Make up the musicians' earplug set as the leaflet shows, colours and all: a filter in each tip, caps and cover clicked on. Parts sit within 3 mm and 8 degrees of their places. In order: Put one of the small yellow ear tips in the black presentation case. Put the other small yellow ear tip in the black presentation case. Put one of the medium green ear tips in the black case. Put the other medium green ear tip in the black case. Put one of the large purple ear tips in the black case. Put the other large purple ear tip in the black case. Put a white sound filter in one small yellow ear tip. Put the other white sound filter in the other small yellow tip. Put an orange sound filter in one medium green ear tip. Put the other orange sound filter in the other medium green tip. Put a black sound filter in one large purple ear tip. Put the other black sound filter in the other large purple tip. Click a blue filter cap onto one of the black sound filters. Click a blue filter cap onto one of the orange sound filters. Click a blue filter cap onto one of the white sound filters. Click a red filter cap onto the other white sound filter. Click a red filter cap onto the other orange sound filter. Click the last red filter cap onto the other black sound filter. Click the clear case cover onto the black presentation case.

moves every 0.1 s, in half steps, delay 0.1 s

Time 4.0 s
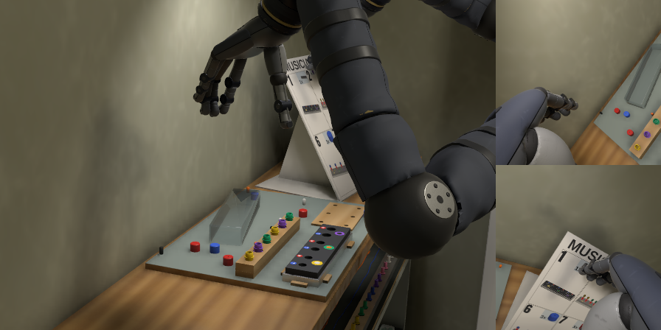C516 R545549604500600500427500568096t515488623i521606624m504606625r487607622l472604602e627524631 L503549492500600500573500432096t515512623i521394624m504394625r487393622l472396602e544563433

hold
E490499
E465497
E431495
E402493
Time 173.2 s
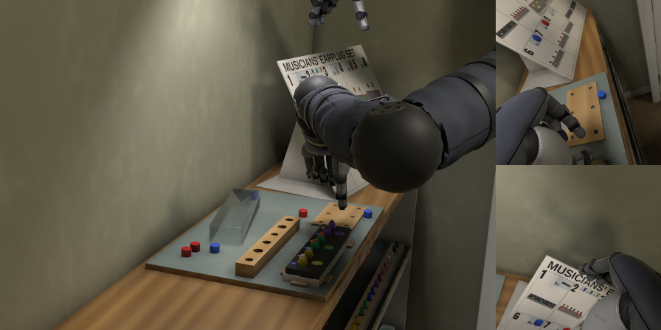C516 R545527604500600500427500568096t515488623i521606624m504606625r487607622l472604602e627503631 L543595543517599504489506401005t515468624i516439626m506456574r490460566l479461560e540549439

L533498545502512508500t500503500i499496500
L535500547502512508500t500501500i499499500
L533500547502512510500t500503500i499496500
L531498545502512510500
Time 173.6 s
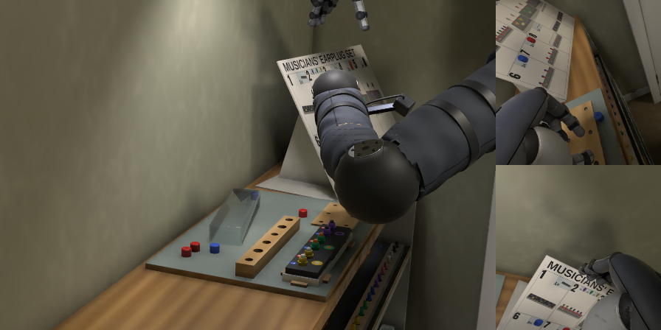C516 R545527604500600500427500568096t515488623i521606624m504606625r487607622l472604602e627503631 L550594553510599504479506402009t515470624i515437625m506456575r490460566l479461560e538561451

L531500541502512508500
L529502537502510508500t500501500
L521510528502508506500
L510522514500506504500
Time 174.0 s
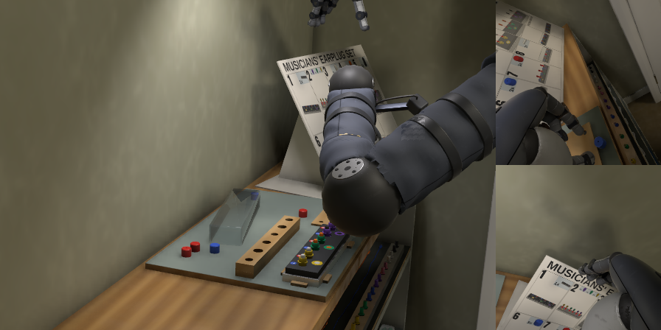C516 R545527604500600500427500568096t515488623i521606624m504606625r487607622l472604602e627503631 L557595563504600504470505405012t515472624i515434625m506456575r490460566l479461560e536569463

L504528506500504502500
L502526502
L500518500
L500508500
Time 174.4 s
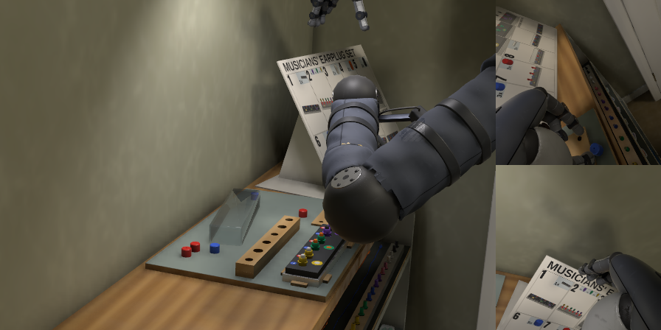C516 R545527604500600500427500568096t515488623i521606624m504606625r487607622l472604602e627503631 L558600565502600504467505406012t515472624i515434625m506456575r490460566l479461560e538572465

hold
hold
hold
L500502498
L500506498
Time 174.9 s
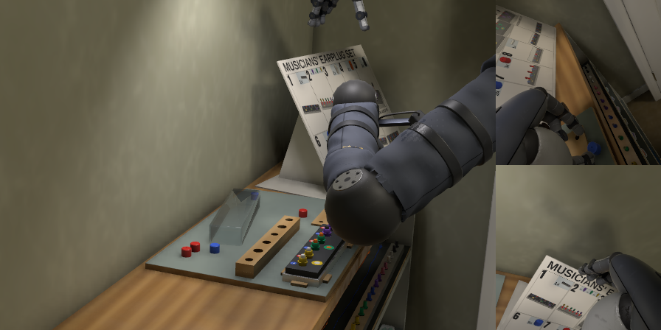C516 R545527604500600500427500568096t515488623i521606624m504606625r487607622l472604602e627503631 L558601565502600505467505406012t515472624i515434625m506456575r490460566l479461560e538573465

L500510498
L500512498
L500510498
L500510500
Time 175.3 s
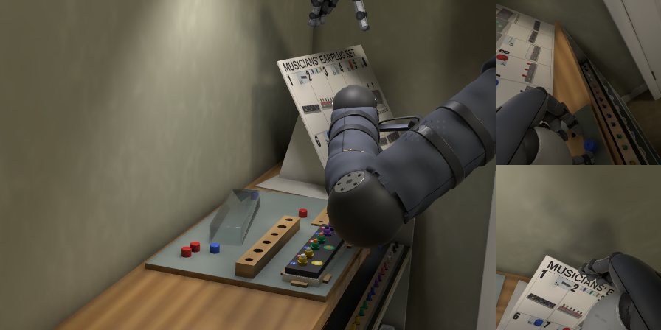C516 R545527604500600500427500568096t515488623i521606624m504606625r487607622l472604602e627503631 L558603565502600504467505406012t515472624i515434625m506456575r490460566l479461560e539573464

L500510500
L502512500
L502510500
L500508500
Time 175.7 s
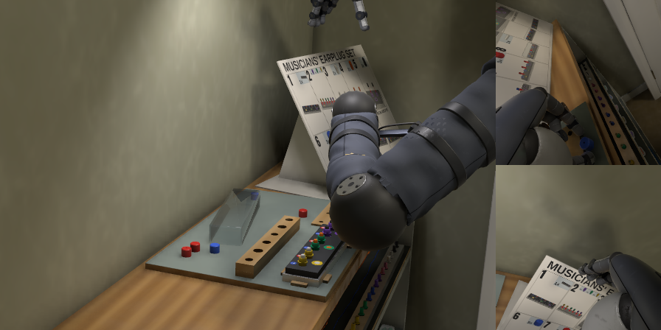C516 R545527604500600500427500568096t515488623i521606624m504606625r487607622l472604602e627503631 L558606565502600505467505406012t515472624i515434625m506456575r490460566l479461560e539574463

hold
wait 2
Lt500495500i500505500
hold
Li500505500
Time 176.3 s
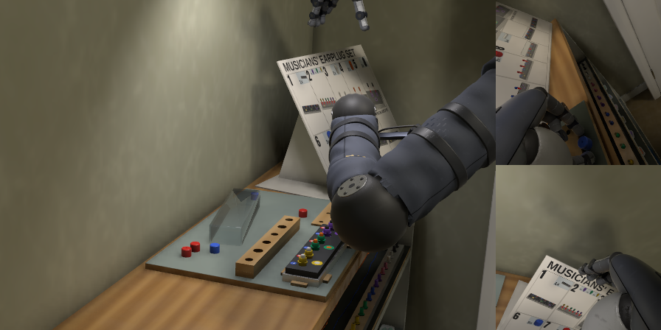C516 R545527604500600500427500568096t515488623i521606624m504606625r487607622l472604602e627503631 L558607565502600505467505406011t515472624i515435625m506456575r490460566l479461560e540574463

Lt500496500i501506500
Lt500496500i501506500
Lt500499499i500503499
Lt501494498i501506497m500500498r500500499l500500499
